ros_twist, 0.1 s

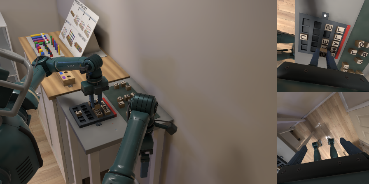R 478 -65 169, 0 0 -100, 0 -100 0, 110. L 345 371 71, 1 1 -100, 94 35 1, 23. Base. Camera 359 -667 837, 14 82 -56, 99 -14 3

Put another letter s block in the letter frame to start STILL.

right_twist: {linear: {x: 0.000, y: 0.000, z: 0.000}, angular: {x: 0.00, y: 0.00, z: 0.00}}
right_gripper: {position: 0.110}
left_twist: {linear: {x: -0.066, y: -0.079, z: -0.026}, angular: {x: 0.00, y: 0.00, z: 0.00}}
left_gripper: {position: 0.014}
cmd_vel: {linear: {x: 0.000, y: 0.000}, angular: {z: 0.00}}
